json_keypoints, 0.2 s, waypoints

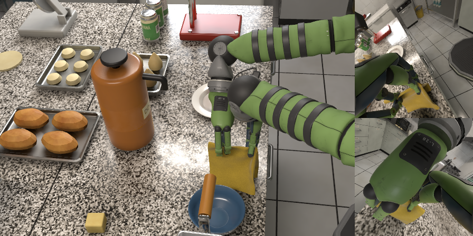R 727 165 105, 1 14 -99, 1 99 14, 1, tips 15 28 147, 24 45 144, 7 44 145. L 656 154 104, 0 19 -98, 1 98 19, 2, tips 15 -26 147, 22 -43 143, 6 -43 145. Camera 650 882 941, 18 -69 -70, -98 -18 -8
{"right": {"points": [726.5, 148.6, 224.2, 727.2, 154.9, 103.9, 727.5, 175.9, 106.9], "thumb": [14.9, 28.0, 146.8], "index": [23.6, 44.5, 143.8], "middle": [6.5, 43.9, 144.5]}, "left": {"points": [656.8, 131.2, 222.2, 656.6, 164.6, 106.4, 656.3, 143.0, 102.3], "thumb": [14.6, -26.0, 146.7], "index": [22.3, -43.1, 143.0], "middle": [6.2, -42.8, 144.6]}}

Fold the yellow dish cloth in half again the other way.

{"right": {"points": [726.6, 84.7, 203.1, 726.7, 100.3, 83.7, 727.0, 119.8, 87.9], "thumb": [15.9, 40.8, 146.4], "index": [21.6, 38.0, 140.6], "middle": [5.8, 38.9, 142.0]}, "left": {"points": [656.3, 67.1, 200.5, 656.5, 108.5, 87.4, 656.2, 89.2, 82.1], "thumb": [15.7, -38.8, 146.5], "index": [21.2, -37.8, 140.6], "middle": [5.7, -36.9, 141.6]}}
